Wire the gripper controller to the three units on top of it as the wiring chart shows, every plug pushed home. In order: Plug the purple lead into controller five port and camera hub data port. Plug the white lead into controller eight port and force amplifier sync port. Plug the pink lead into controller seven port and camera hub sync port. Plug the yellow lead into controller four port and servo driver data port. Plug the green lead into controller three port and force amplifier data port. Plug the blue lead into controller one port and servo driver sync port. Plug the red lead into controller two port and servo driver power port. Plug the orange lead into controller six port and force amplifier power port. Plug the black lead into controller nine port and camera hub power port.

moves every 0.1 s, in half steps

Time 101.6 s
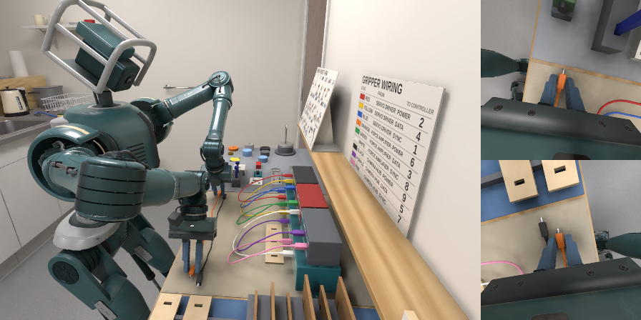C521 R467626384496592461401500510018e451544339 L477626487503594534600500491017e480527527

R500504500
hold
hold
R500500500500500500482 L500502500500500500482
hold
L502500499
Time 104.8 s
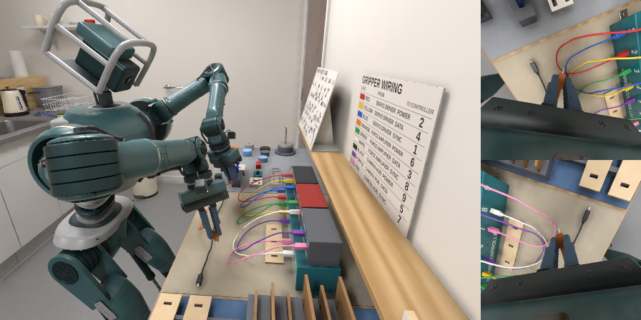C521 R483605393525594475413511452011e445535337 L493605469528595511573486433011e475520531

R544484513504470494500 L545484461493536492500
R542484514504468494500 L545484461492534495500
R542484514504468494500e491496493 L545484461492534495500
R544484513504468494500 L545484461493534494500
R542484514505468496500 L543484462493534494500
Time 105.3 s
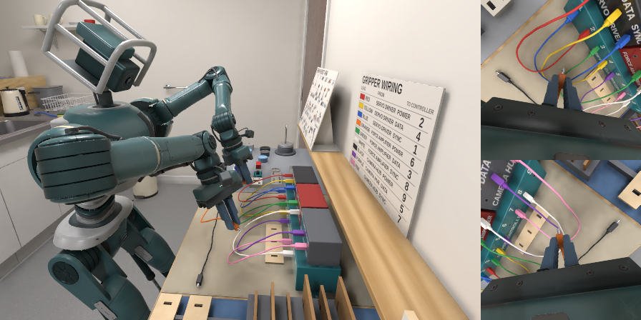C521 R495600396535593488432517429011e443535336 L505601458534594494546478414011e477523531

R542484514507470495500 L544484459493536494500
R542484514506470493500 L545484461493536494500e506510498
R542484514504468494500 L542484460493534494500
R540484514504468494500 L542484460493534492500
R540484514504468494500 L542486460493536492500
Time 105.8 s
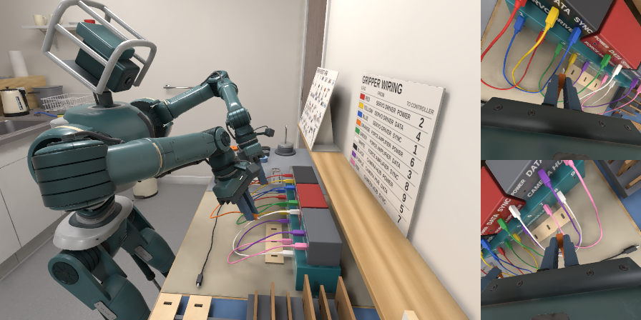C521 R506596400541591504457523413011e443537335 L518597447535591476513470405011e479527530

R542486514504468494500 L541492463493532494500
R544488515504470494500 L540500465494526496500
R546492512504470494500 L539516468497518497500
R543498511504474494500e511506506 L536528475497510499500
R533500508503480497500 L527528481
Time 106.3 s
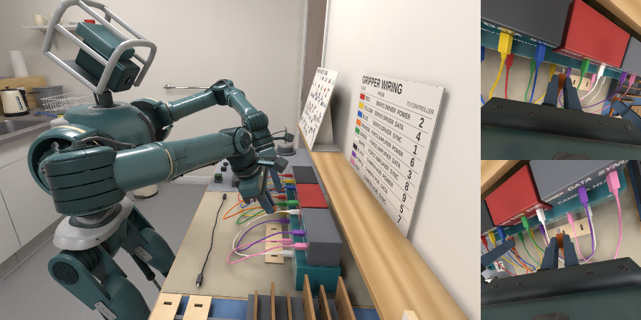C521 R518594404542589519484528405011e446539336 L528599438531589465492466406011e483535525

R522500507501486497500 L517522489499502498500
R510500503 L509512495
L502502499500500500500
hold
hold
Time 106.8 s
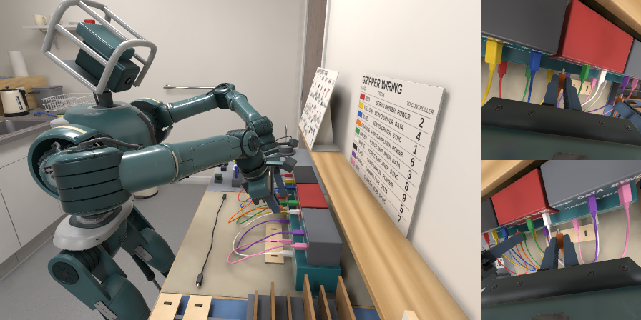C521 R521594405542588523491529405011e447540337 L531602436531588465491466407011e485538523

hold
R503510501
R504522505
R507540506
R507552506
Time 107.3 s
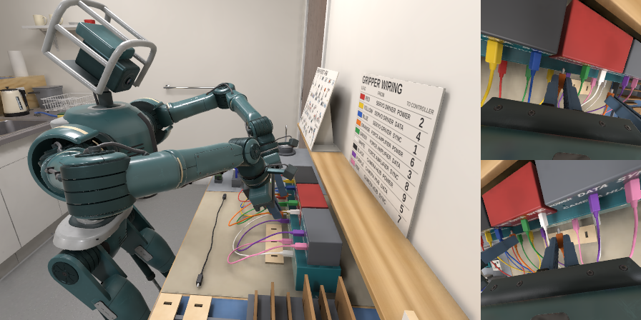C521 R522600405541588522490529405011e449541337 L531602437531588465491466407011e485538523

R504556509
R502556516
R504554526
R503550531e525512520
R504538526e523508521
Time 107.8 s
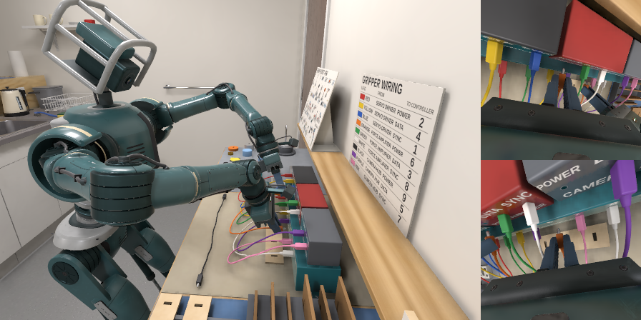C521 R523615412541588523491529405011e454547341 L531602437531588465491466407011e485537523

R501524519e513506512 L500502500
R499512509
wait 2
R500500500
hold
R504500500 L504498500
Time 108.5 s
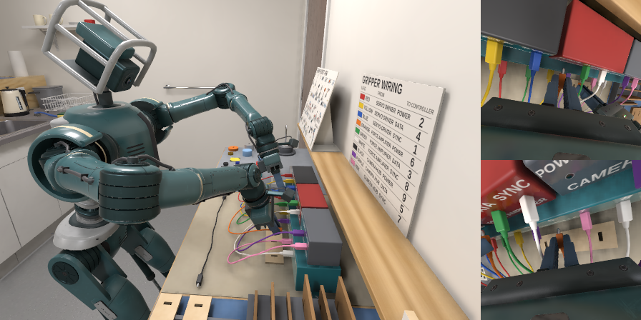C521 R523617413542588523491529405011e456548343 L531602437531588465491466407011e485538523

R510498498 L513498499
R516498498 L518500497
R518500497 L518500497
R517500500 L516500498
R517500500 L516500498
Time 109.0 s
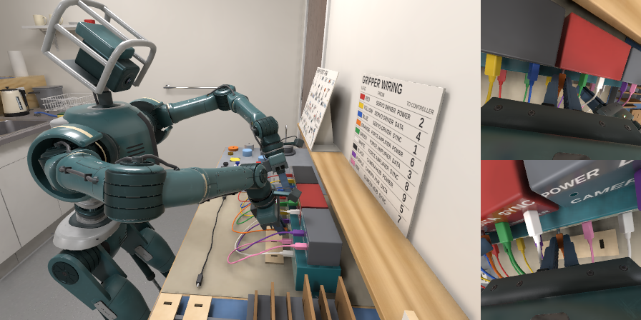C521 R527617413541588523491529405011e458548345 L535602436530589465491466406011e485539522

R520500496502500499500 L521500498
R525500497 L525500497
R526500496 L526500496
L525500497
hold
hold
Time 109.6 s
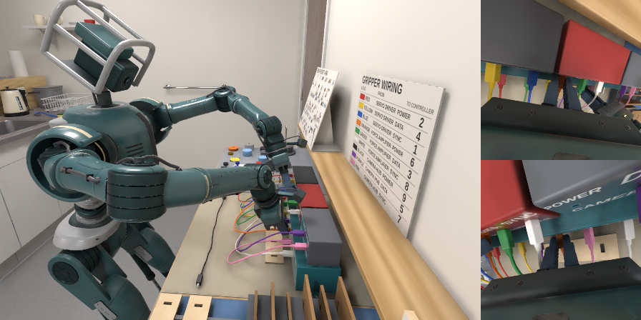C521 R529617413540589524491529405011e458549345 L537602436529589465491466406011e486540520

R506500500 L508500499
R500502500 L500502500
R498502501 L498502501
hold
hold
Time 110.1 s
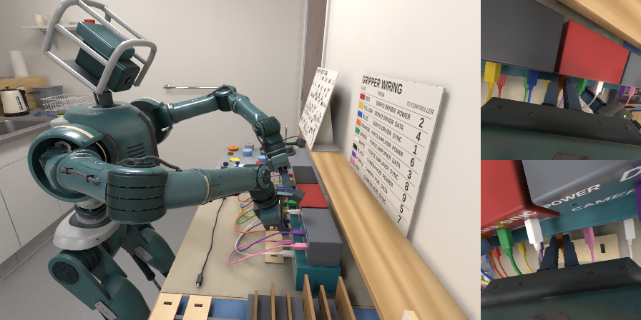C521 R529617413541588524491530405011e458549345 L537602436531588464491466407011e486540521

R500502500498500501510 L500500500500500500510
R501502497498500501507 L502500499500500500507
R501502497500500500500
hold
L500500500
hold
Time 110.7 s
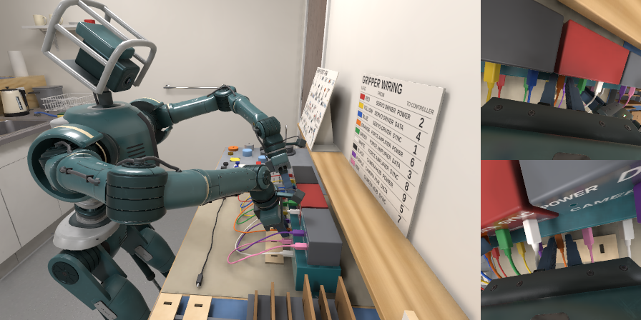C521 R529618413541588523491530405018e458549345 L537602436531588464491466407018e486540521

hold
hold
R496492500 L495492504
R488482496500502500500 L490486506500498500500
R478468493498506501500 L487478510503494501500
R472458487497512503500 L484476513503488503500e491470504
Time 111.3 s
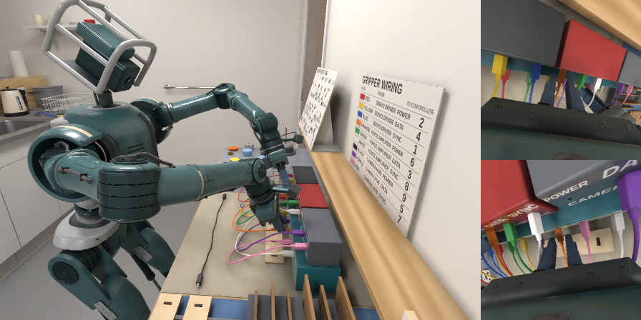C521 R526612411542588521488529405018e456547343 L534599438532589466494467406018e485538522

R468450484497520503500 L485478512503478503500
R467444483497528503500 L489484511506472504500
R469442480496532506500e484458498 L493490509507468506500
R468448478495534508500 L492492512507466506500
R465460475494534507500 L482494520507466506500
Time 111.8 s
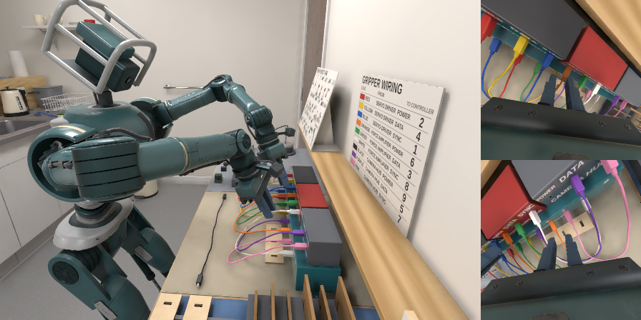C521 R517598406541591506460524412018e451537341 L531595441535592481523472407018e483530519

R461472472494534507500 L470496527507466506500
R458486469496534506500 L458500536507464506500
R453498469496534506500 L450502543507464506500
R451504468494534507500 L447504546507466506500
R451504468494534507500 L445506545507466506500e483472511
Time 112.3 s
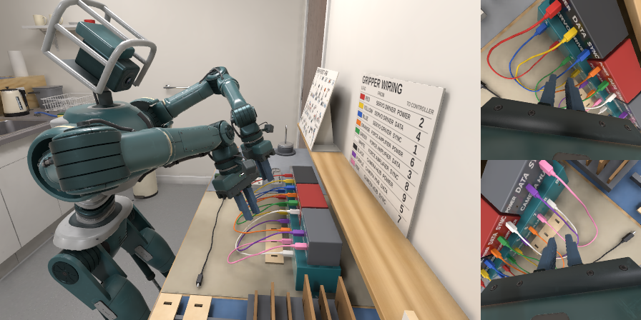C521 R504595397536593489432517429018e447533339 L519595452534594499554479418018e479523521

R451506468494534507500 L443506546507464506500
R450504466496534506500e484492491 L441504547507464506500
R450504466497534508500e482488492 L443504546507466506500
R449506468495534508500e486494492 L443506546507466508500
R452514471494534507500e490500491 L446514544507464508500
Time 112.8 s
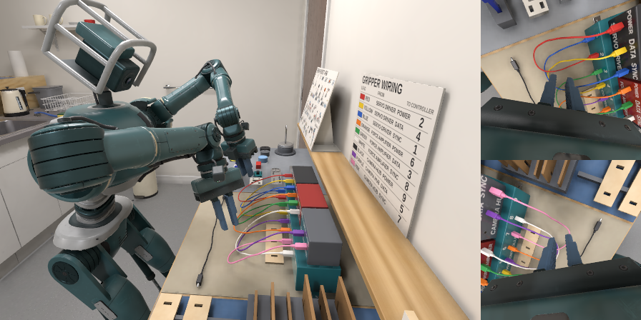C521 R490597388524594475412510454018e442531336 L503597465526595515579488440018e475517525

R457524472494534507500 L449522541507464506500
R460534475496534506500 L452534536507466506500
R463544476496534506500 L457544532507466508500
R463550478494534507500 L458552531507466508500
R466550479494534507500 L460552530507466506500
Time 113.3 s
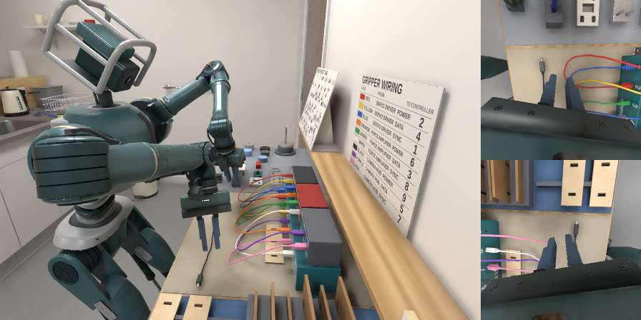C521 R479608381509593464401504485018e443535335 L490608474513595528595496469018e476518524

R467548483496532506500 L462548530507466506500e510512487
R470544484496530506500 L465544526507470506500
R478534487497522503500 L472534517503478503500
R486522492499514503500 L481522512503486501500
R492510497 L491510505503494501500
